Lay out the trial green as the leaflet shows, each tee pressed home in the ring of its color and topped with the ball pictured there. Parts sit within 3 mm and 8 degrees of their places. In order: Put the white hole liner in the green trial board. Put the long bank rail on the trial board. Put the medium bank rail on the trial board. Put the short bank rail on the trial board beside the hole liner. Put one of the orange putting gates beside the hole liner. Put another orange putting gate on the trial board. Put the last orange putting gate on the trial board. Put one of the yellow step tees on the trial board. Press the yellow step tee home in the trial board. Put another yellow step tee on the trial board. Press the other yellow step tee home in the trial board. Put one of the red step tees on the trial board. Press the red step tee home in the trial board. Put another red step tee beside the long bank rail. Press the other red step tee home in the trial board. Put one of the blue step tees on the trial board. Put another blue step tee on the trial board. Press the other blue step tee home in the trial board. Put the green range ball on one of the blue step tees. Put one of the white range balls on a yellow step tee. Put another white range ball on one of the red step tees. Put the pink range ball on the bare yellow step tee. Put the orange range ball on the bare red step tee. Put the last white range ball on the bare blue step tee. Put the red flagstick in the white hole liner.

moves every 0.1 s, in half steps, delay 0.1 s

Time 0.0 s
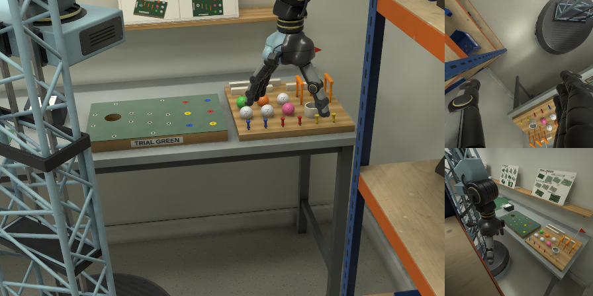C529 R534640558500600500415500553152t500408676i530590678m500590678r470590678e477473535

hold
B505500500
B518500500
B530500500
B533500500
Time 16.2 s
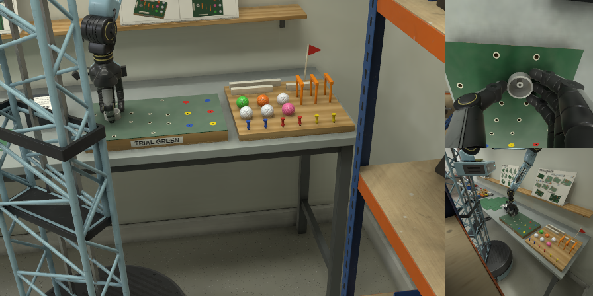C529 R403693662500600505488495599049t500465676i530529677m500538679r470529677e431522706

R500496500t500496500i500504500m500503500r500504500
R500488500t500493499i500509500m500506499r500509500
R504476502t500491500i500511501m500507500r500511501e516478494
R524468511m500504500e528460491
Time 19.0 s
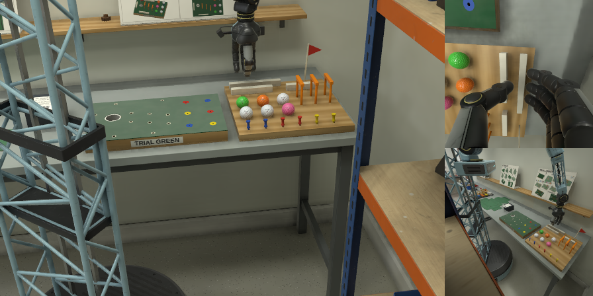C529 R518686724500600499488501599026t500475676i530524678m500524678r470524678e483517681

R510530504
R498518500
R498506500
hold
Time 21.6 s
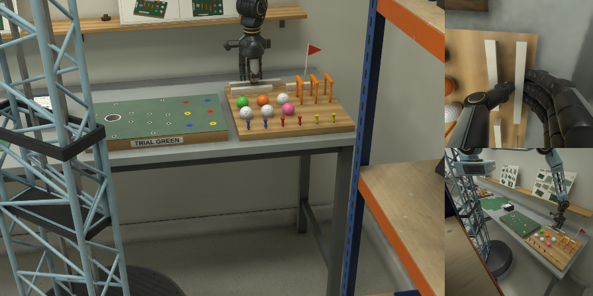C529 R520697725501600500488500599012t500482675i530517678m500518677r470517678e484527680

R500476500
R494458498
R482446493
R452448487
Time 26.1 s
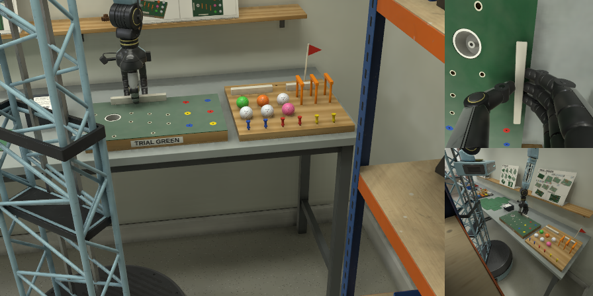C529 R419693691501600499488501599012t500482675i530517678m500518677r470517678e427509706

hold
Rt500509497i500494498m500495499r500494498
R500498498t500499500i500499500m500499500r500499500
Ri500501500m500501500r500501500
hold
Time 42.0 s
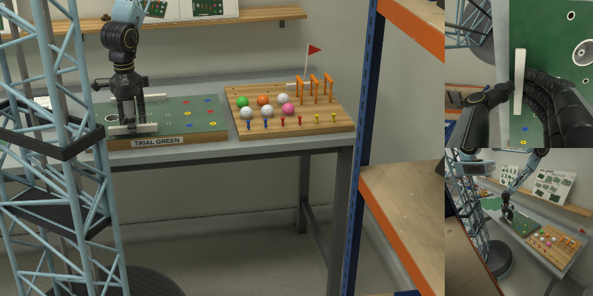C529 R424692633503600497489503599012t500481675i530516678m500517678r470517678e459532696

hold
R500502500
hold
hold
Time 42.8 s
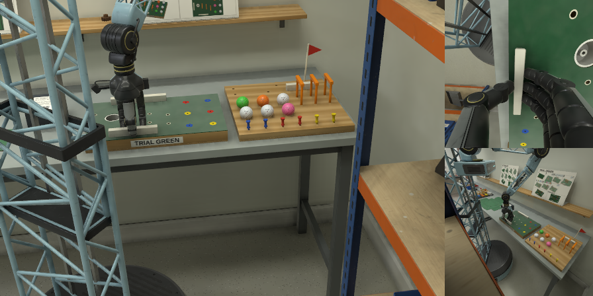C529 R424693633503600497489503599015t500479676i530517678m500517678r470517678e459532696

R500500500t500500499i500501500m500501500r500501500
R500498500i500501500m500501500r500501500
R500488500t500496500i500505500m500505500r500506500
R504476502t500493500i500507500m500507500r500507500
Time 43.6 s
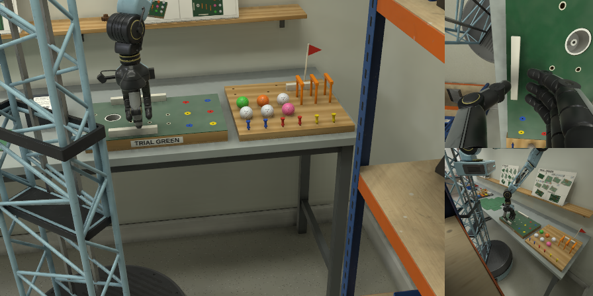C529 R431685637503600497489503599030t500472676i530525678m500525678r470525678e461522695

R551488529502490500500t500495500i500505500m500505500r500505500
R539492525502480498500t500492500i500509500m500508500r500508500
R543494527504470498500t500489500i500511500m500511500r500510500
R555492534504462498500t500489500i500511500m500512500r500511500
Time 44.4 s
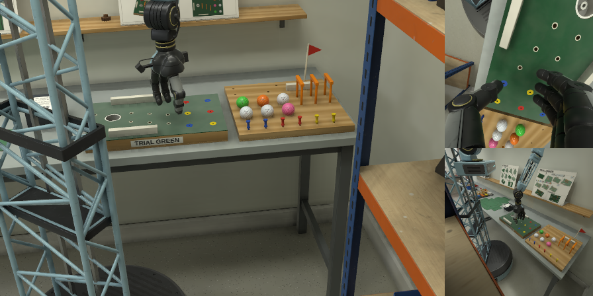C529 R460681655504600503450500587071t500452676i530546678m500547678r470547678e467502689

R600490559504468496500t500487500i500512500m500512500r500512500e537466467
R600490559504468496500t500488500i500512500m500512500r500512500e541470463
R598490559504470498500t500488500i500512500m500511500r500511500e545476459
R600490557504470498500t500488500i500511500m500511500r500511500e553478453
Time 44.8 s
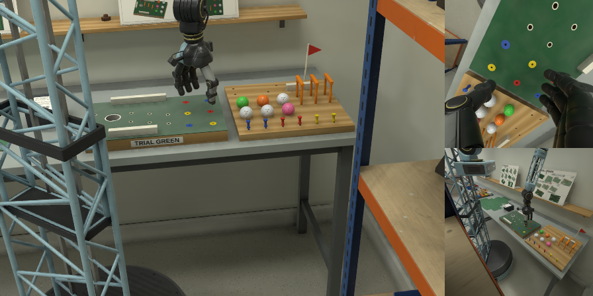C529 R478679665505600506434499575097t500439676i530559678m500559678r470560679e473497684

R600492557502468498500t500487500i500511500m500511500r500511500
R600490559504468498500t500487500i500511500m500512500r500512500
R600490559504468498500t500487500i500512500m500512500r500512500
R598490559504470498500t500488499i500511499m500511499r500511499
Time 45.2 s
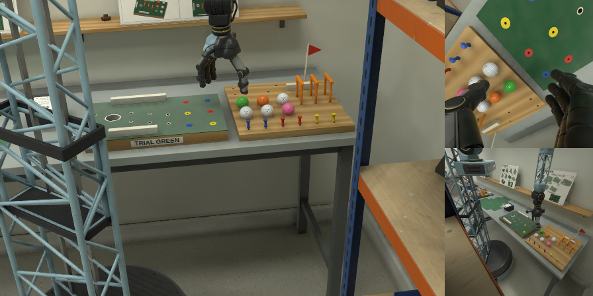C529 R499677678504600509418498558125t500425676i530573679m500574679r470574679e485493673

R596492559504470498500t500490500i500511499m500511499r500511499
R596492557504470498500t500490500i500511500m500509500r500509500
R596490557504470498500t500494501m500507500r500508500
R596488559506468498500t500495500i500504500m500504500
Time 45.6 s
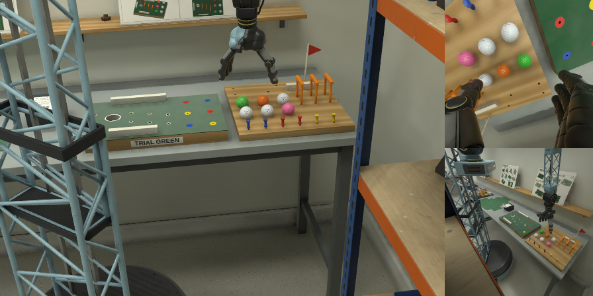C529 R522675692503599512406499535152t500411676i530590678m500588678r470589678e506497650

R596490559506468498500t500496500m500502500
R598490559506468498500
R589492555506466498500
R575496546506462498500
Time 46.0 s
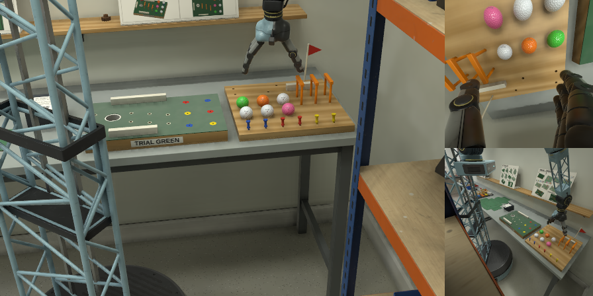C529 R541673704500599515401499511152t500407676i530590678m500590678r470590678e519510630

R555498534506464498500
R541500525504470498500
R541502527504480498500
R549504533
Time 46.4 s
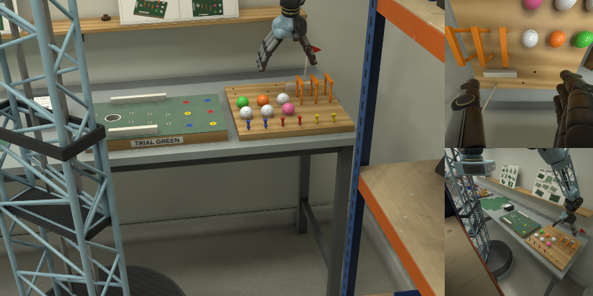C529 R552673710497599517401499489152t500407676i530590678m500590678r470590678e522522624

R561512538
R563522540
R541538527
R518548512
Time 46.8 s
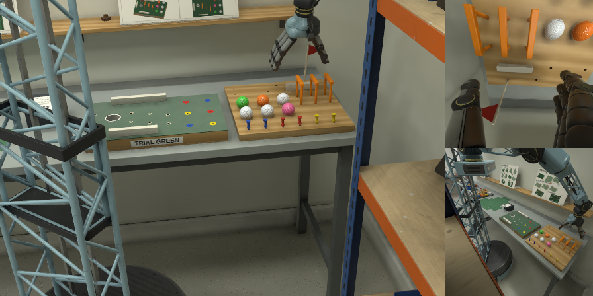C529 R563676717497598517401499488152t500407676i530590678m500590678r470590678e521532626

R504546502
R500534500
R498520500
R500506500500500498500
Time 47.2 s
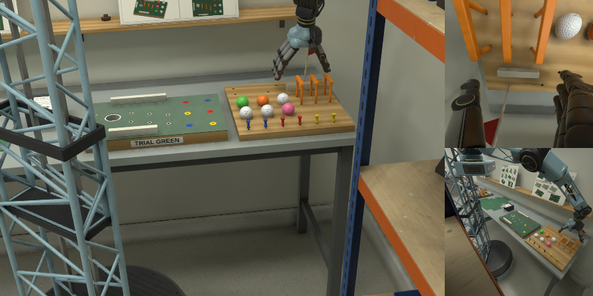C529 R564685718497598518401499488152t500407676i530590678m500590678r470590678e519543629

hold
hold
hold
Ri500505498r500505498
Ri500515493r500516492
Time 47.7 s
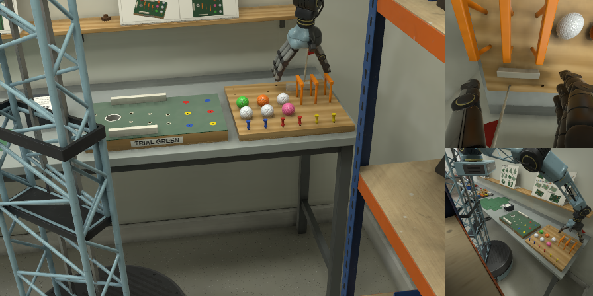C529 R564685718498598518401500488152t500407676i530590678m500590678r470590678e519542630

Ri500517491r500524486
Ri500521487r500519489
Ri500519487r500516489
Ri500517488r500512491
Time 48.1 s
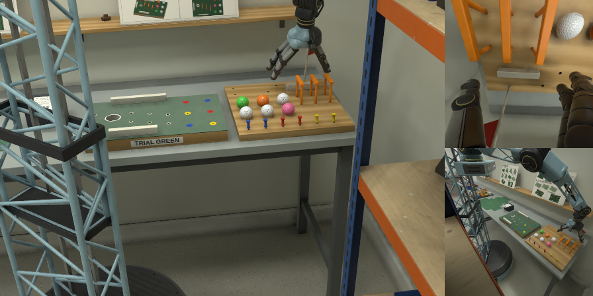C529 R564685717498598518401500488152t500407676i530608669m500590678r470611667e519542630

Rr500510492
Rr500506495
Rt500502500m500498500
R498506500t500505499m500495500
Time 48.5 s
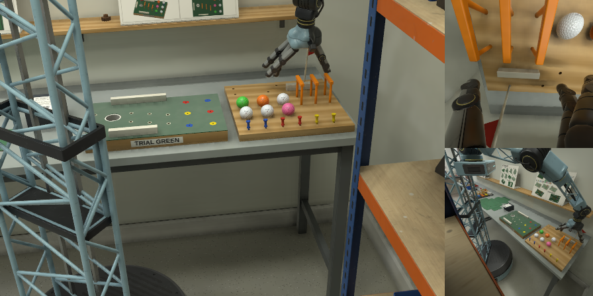C529 R564685717498598518401500488152t500407676i530624657m500590678r470624657e519542630

R498514500t500508499m500492500
R500528500t500509499m500490500
R500538500t500510500m500490500
R498544500t500509500m500496500
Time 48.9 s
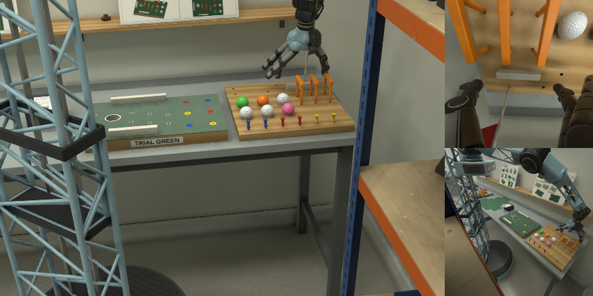C529 R564688718498598518401500488142t500415676i530624657m500581678r470625657e518545630

R500540500t500507500m500496500
R500532500t500506500m500494500
R500520500t500506500m500491500
R498510500t500507500m500489500
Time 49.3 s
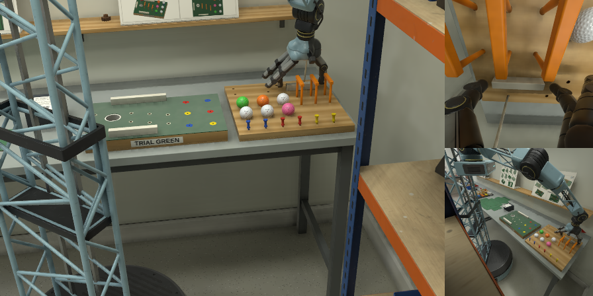C529 R564696717498598517401500488123t500426676i530624657m500572678r470625657e516554632

Rt500507500m500489500
Rt500507500m500490500
Rt500507500m500496500
Rt500498500m500496500r500499501
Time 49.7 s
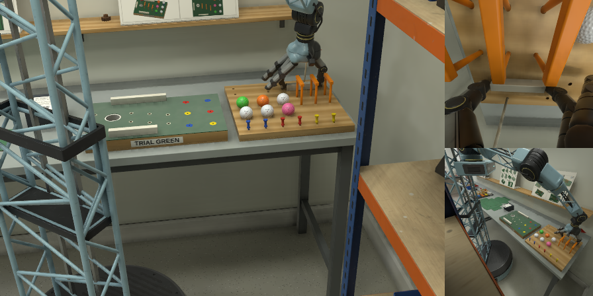C529 R564697717498598518401500488107t500432676i530624657m500562678r470625657e516554632

Rt500505501i500497503m500484500r500495505
Rt500512501i500493506m500473499r500493506
Rt500516501i500493506m500472498r500493506
Rt500520500i500492506m500469497r500492506
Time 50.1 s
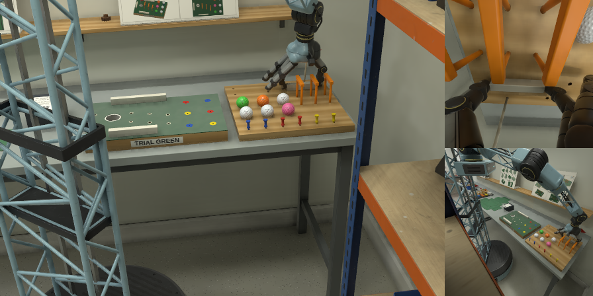C529 R563697717498598518401500488105t500431677i530622660m500559678r470621660e516554632

Rt500521500i500492506r500492506
Ri500492506r500492506
Ri500492505r500492505
R500498500t500519500i500492505r500492505
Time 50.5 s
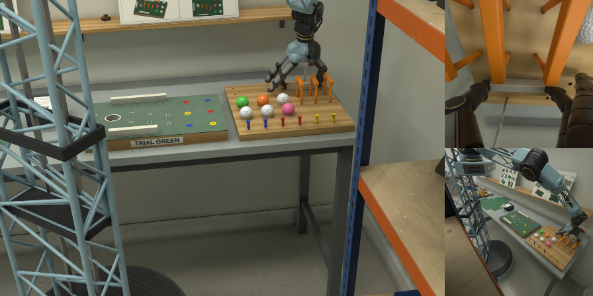C529 R564697717498598518401500488103t500433676i530612667m500560678r470612667e516554632

R500490500
R500476500i500493504r500494503
R498456500
R492438498t500520500r500496502
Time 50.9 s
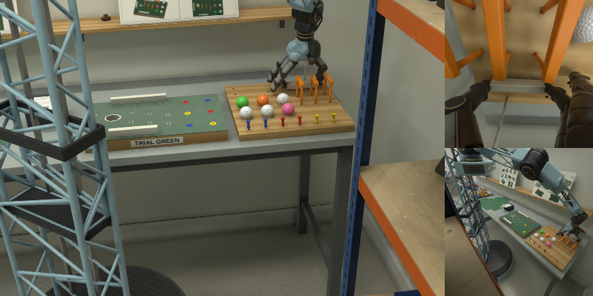C529 R564695717498598518401500488104t500433676i530604672m500559678r470604672e517552632

R470424491i500497501r500495502
R444422482
R433440476t500519500i500498501r500496502e515404478
R433462476i500496501r500497501
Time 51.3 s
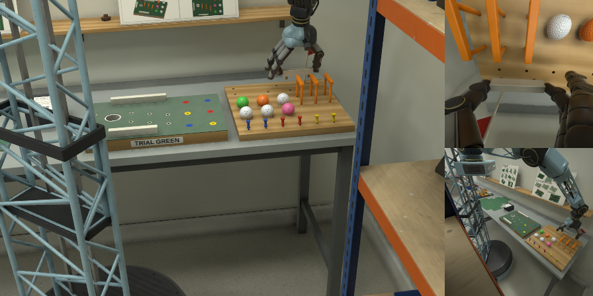C529 R556679715499598518401501488104t500433676i530598675m500559678r470597675e521528628

R445482480500506502500
R458488487500516502500
R450494487498526502500
R436494482498534502500
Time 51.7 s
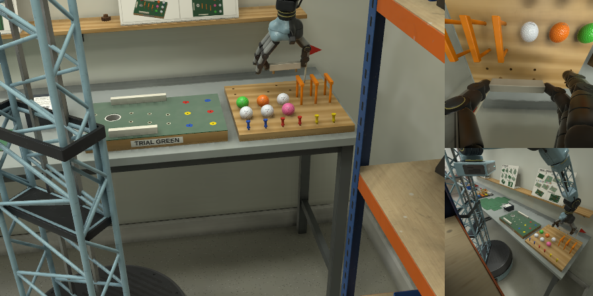C529 R547675711500598518400501494104t500432676i530594676m500559678r470594676e520519628

R419498476500534502500
R409500469500530500500
R409502469498524500500
R417500476498520500500
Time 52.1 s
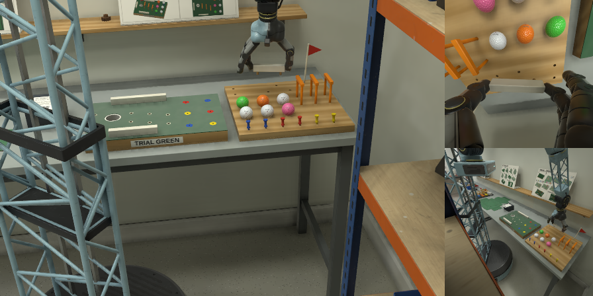C529 R531675706503598518401500517104t500432676i530594676m500559678r470594676e512505642

R421502478498520502500
R425502476498518502500
R425502476498518500500
R425502476498518500500
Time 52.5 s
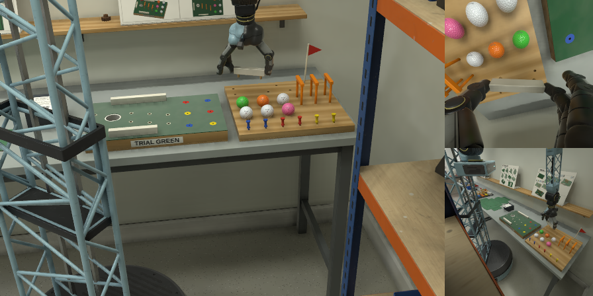C529 R514675701505598517405500532104t500432676i530594676m500559678r470594676e497496662

R415502476498520500500e414490580
R405504469498524500500e408494577
R397504465498526500500
R391504465498526500500
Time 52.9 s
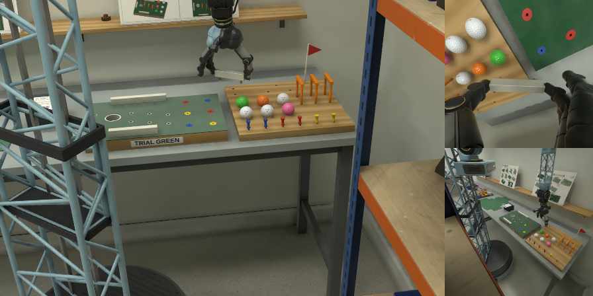C529 R494676695508598516412500548104t500432676i530594676m500559678r470594676e473493683

R389502465498526500500
R389502461498528500500
R391504463498528498500
R391504465500526498500
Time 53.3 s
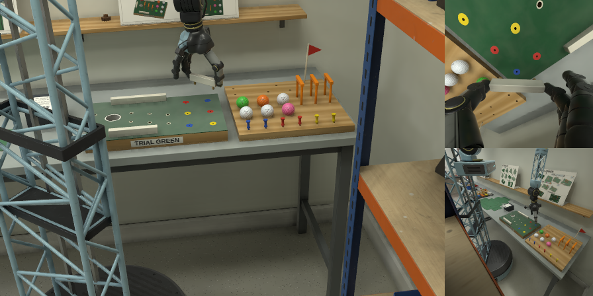C529 R472676687511598513424500565104t500432676i530594676m500559678r470594676e452494695

R389504467500526500500
R391504465498528500500e415514532
R391504465498528500500
R391502465500526500500
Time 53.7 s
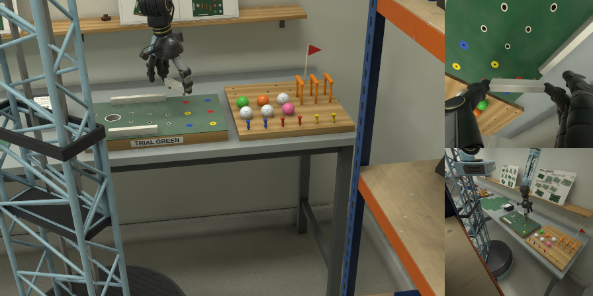C529 R449677680514598510439501579104t500432676i530594676m500559678r470594676e433497702

R391502465500526500500
R391504465500526500500
R393504465498528500500
R393504465498530502500
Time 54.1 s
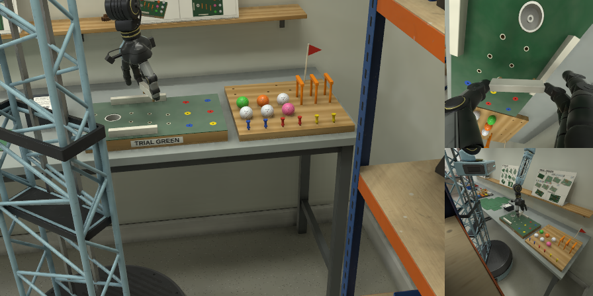C529 R429678673516598508453500588104t500432676i530594676m500559678r470594676e419500705

R403504467500532502500
R419504474500534500500
R448504485500526500500
R478502493
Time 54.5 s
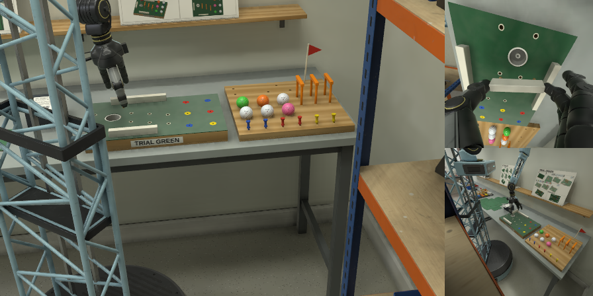C529 R409679666517598504475500597104t500432676i530594676m500559678r470594676e404503707

hold
hold
R484500496500508502500
R464504491500516500500
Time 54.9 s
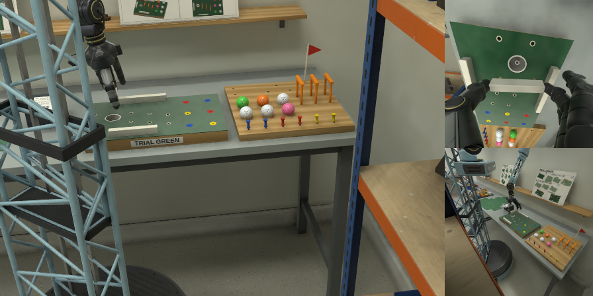C529 R406679666517598503480500598104t500432676i530594676m500559678r470594676e403504707

R444508482e462514503
R429514478500504500500e444528500
R431526476
R445536480
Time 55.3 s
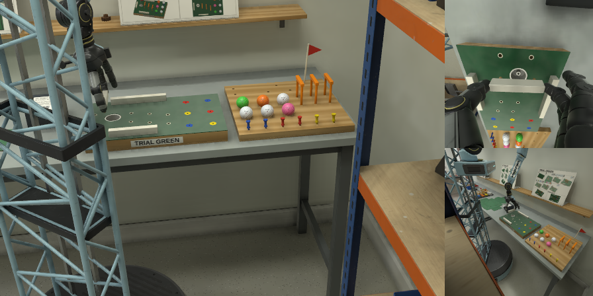C529 R394681662517598502488500599104t500432676i530594676m500559678r470594676e392509707

R468536489
R488528496
R500516500
hold
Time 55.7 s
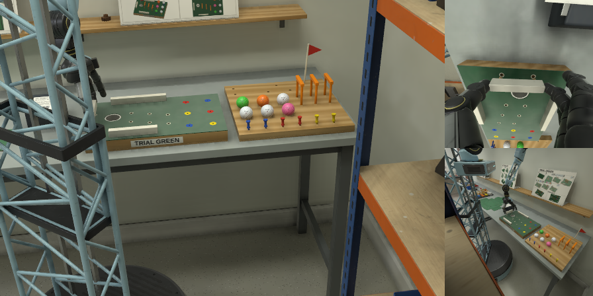C529 R388688660518598502488500599104t500432676i530594676m500559678r470594676e388516708

hold
hold
hold
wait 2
R500500498500502500500
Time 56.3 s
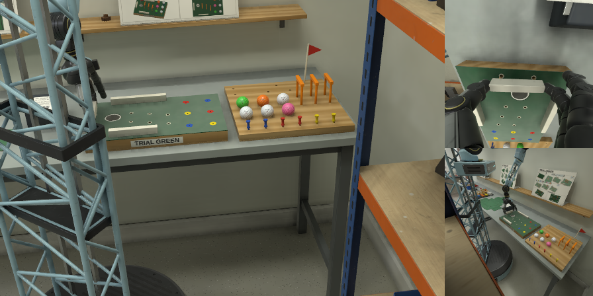C529 R388688660517598502487500599104t500432676i530594676m500559678r470594676e388516708

R500502498502502500500
R500506500502502500500
R500508500
R500510500
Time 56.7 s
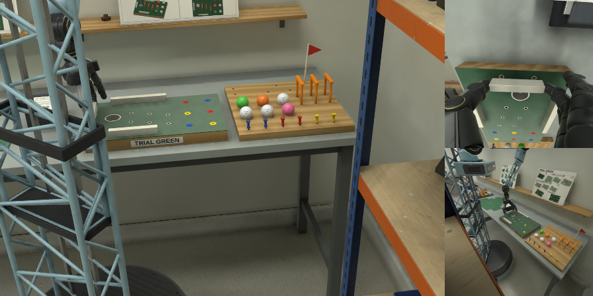C529 R388689660517598502489500599104t500432676i530594676m500559678r470594676e389517708

R500510500
R500510500
R500510498
R502512498
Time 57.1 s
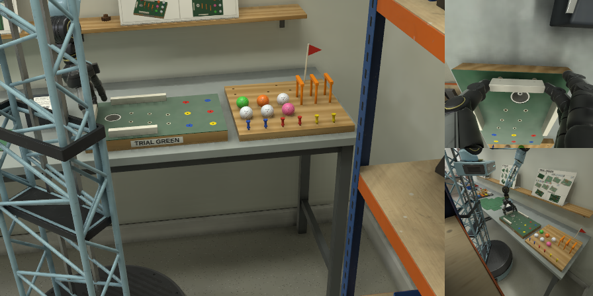C529 R388691660517598502489500599104t500432676i530594676m500559678r470594676e389519708

R502512498
R500508498
R500504500
hold
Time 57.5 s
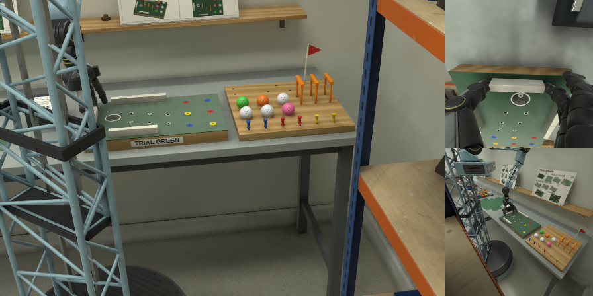C529 R388693660517598503489499599104t500432676i530594676m500559678r470594676e389522708

hold
Rt500510501m500484500
R500500500t500501500m500500501
Rt500499500m500501500
hold
Rt500499500m500500499
R500498500t500498500i500502499m500501500r500502499
R502488498t500496501m500503500
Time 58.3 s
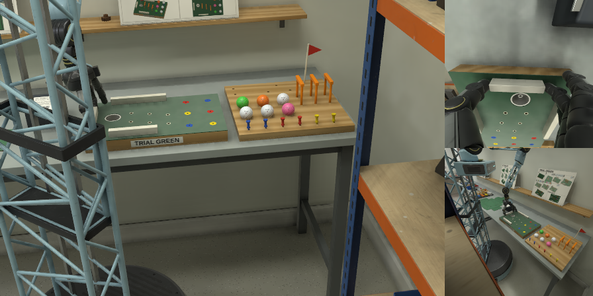C529 R388694660517598503489499599109t500430676i530594676m500562678r470594676e389522708

R506478500t500496501m500504501
R526466505t500498500i500503499m500502500r500503499
R550460509t500498500i500515492m500505500r500514493
R578462516t500498500i500520489m500506500r500517491
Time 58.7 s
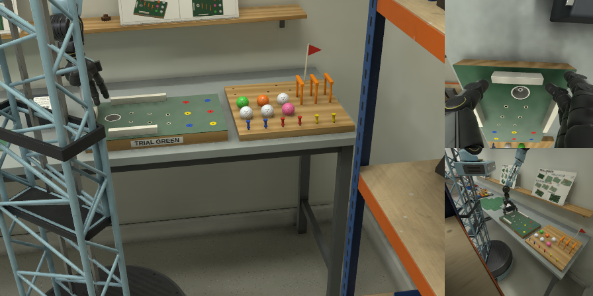C529 R393687661517598503489499599116t500426676i530600673m500566678r470600674e394515708

R598470519500500502500i500519488r500516490
R609480521500500504500t500499500i500513490r500515489e626468494
R614484519498500506500i500509493r500512491e634468486
R613486521t500502499i500506495r500509493e627466480
